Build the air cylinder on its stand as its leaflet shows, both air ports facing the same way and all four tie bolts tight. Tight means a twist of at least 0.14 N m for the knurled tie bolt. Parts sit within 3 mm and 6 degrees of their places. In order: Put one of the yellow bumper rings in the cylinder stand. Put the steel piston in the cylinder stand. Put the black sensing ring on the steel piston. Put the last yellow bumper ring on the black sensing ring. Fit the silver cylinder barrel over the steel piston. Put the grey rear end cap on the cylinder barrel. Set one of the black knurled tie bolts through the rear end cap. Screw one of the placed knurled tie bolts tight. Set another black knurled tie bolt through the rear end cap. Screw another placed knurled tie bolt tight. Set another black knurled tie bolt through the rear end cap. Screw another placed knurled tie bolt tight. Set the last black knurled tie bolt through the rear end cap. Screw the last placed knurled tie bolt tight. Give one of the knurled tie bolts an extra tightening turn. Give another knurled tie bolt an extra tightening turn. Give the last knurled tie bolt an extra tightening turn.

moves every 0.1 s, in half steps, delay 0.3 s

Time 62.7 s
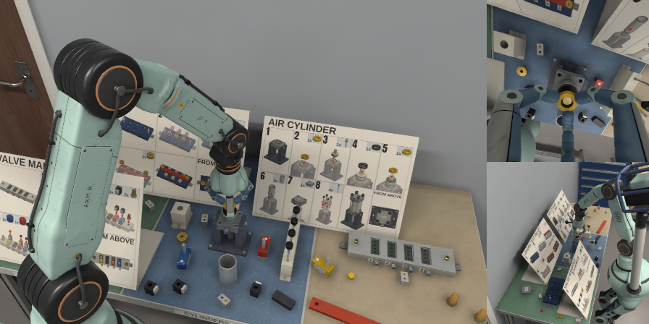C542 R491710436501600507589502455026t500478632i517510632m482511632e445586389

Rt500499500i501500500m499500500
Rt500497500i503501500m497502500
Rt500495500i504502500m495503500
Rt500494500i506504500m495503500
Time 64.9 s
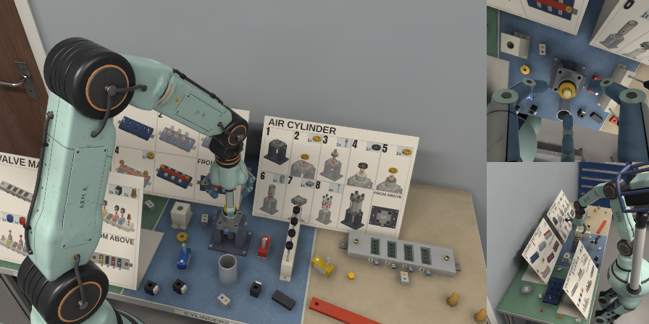C542 R491704436501600507589502455087t500449646i545526647m455526647e443585387

hold
R498510478500504500500t500502500i498499500m501499500
R495520451499508497500t500513500i490494500m510494500
R493526429500512496500i490494500
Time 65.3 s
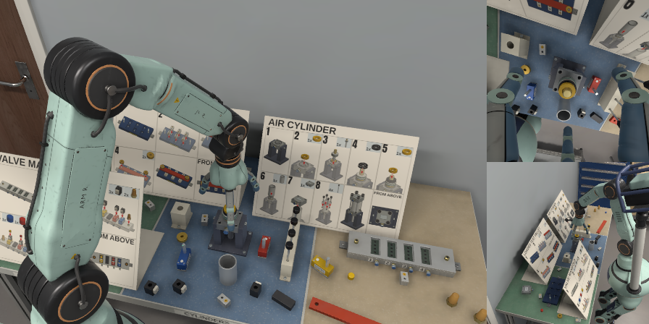C542 R491704436501600507589502455142t500418647i571541647m430540647e443585387

R491532417500516496500t500510499i491495499m509495499
R491534413500516496500t500506499i491495499m509495499
R491532417500516496500t500505500i490495500m509495500
R492528431500514496500t500505500i489494500m510494500
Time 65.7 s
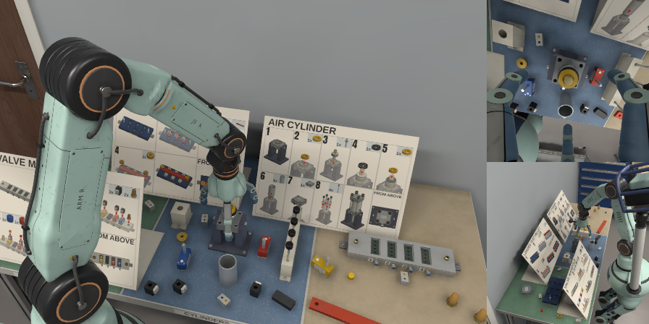C542 R490708427503600507587501450128t500428647i563536647m438536647e442583384

R494520448497510497500t500506500i489494500m511494500
R496510473t500507500i490494500m510494500
Rt500508500i490494500m510494500
R500500500500500500500t500509500i490494500m510494500
